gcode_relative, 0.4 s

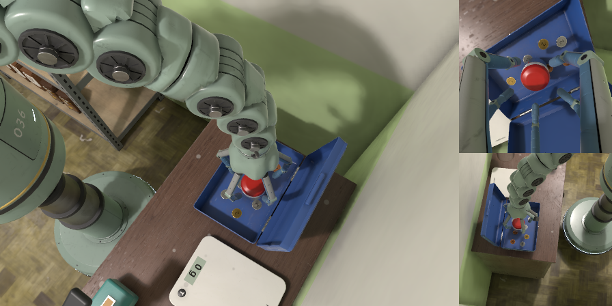R 570 -157 90, 3 -1 -100, 80 -60 3, 87, tips 0 -51 192, 46 -15 191, 29 39 192, -29 40 192, -46 -15 191. Camera 494 -390 828, 4 39 -92, 98 -20 -4

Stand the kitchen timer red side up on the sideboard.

G91 G1 X-0.5 Y0.0 Z-2.6 A0.0 B0.0 C0.0 S85.2
M100 (thumb) 0.0 -0.1 0.2
M100 (index) 5.5 -2.0 1.0
M100 (middle) 4.4 5.0 1.0
M100 (ring) -4.4 5.0 1.0
M100 (little) -6.6 -1.8 1.1
